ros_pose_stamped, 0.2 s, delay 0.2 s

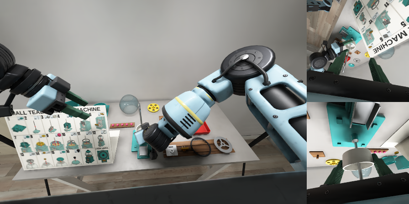R 415 24 102, 61 28 -74, -42 91 0, 69. L 375 210 325, 20 -43 -88, 91 42 0, 60. Base. Camera 114 -7 576, 74 -6 -67, -8 -100 0
right_pose: {position: {x: 0.4148, y: 0.0244, z: 0.1019}, orientation: {x: -0.201, y: 0.912, z: 0.075, w: 0.350}}
right_gripper: {position: 0.0695}
left_pose: {position: {x: 0.3750, y: 0.2102, z: 0.3248}, orientation: {x: 0.523, y: 0.818, z: -0.130, w: 0.204}}
left_gripper: {position: 0.0602}
base: {forward: 0.0000, left: 0.0000, turn_left: 0.000}

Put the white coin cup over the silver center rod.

right_pose: {position: {x: 0.4138, y: 0.0244, z: 0.0724}, orientation: {x: -0.201, y: 0.912, z: 0.076, w: 0.349}}
right_gripper: {position: 0.0549}
left_pose: {position: {x: 0.3752, y: 0.2102, z: 0.3241}, orientation: {x: 0.523, y: 0.818, z: -0.130, w: 0.203}}
